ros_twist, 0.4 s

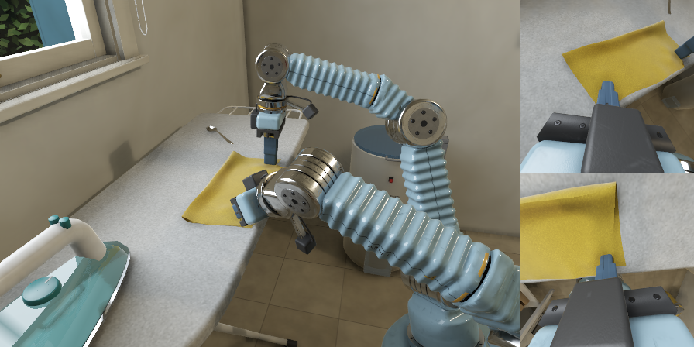R 295 -529 897, 4 -4 -100, -66 -75 0, 0. L 448 -373 899, 11 -78 -62, -99 -15 0, 0. Camera 663 128 1279, -40 -78 -49, -88 48 -4

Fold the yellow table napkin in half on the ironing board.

right_twist: {linear: {x: -0.005, y: -0.008, z: 0.032}, angular: {x: 0.00, y: 0.00, z: 0.00}}
right_gripper: {position: 0.000}
left_twist: {linear: {x: 0.000, y: 0.000, z: 0.000}, angular: {x: 0.00, y: 0.00, z: 0.00}}
left_gripper: {position: 0.000}
